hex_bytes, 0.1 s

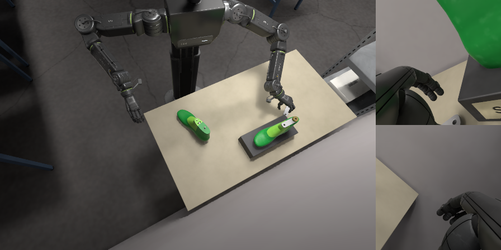R -221 868 393, 15 94 -31, 39 -34 -85, 73, tips 12 -4 105, 17 81 106, 3 82 105, -11 82 102, -23 82 89. L 648 1021 515, 30 93 -20, -82 36 44, 46, tips 13 -10 104, 20 -68 105, 5 -69 105, -8 -34 56, -18 -33 50. Base. Camera 1099, 3 93 37, 100 -3 0

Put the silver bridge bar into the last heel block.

8008008008008008001968008008008008008008008008008008008008008008007877C183C72D8037F46D9800800800800800800800800800800800800800800800800800800
